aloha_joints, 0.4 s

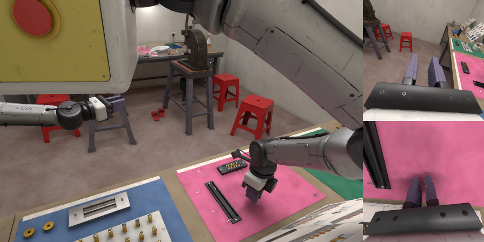R joints -56 42 9 107 39 -52 -31, 74 -481 31, 0 0 -100, 60 -80 0, 12. L joints 28 32 -85 107 -83 -25 116, 371 -43 221, 55 -83 0, -83 -55 0, 24. Torso joints 545. Base. Camera -339 -189 554, 86 -11 -51, -10 -99 3
[0.485, 0.559, -1.483, 1.873, -1.452, -0.431, 2.027, 0.25, -0.977, 0.736, 0.151, 1.865, 0.675, -0.912, -0.534, 0.12, 0.545, 0.000, 0.000, 0.000]

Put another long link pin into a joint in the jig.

[0.485, 0.559, -1.482, 1.872, -1.452, -0.432, 2.027, 0.25, -0.953, 0.735, 0.126, 1.834, 0.671, -0.897, -0.552, 0.12, 0.545, 0.000, 0.000, 0.000]
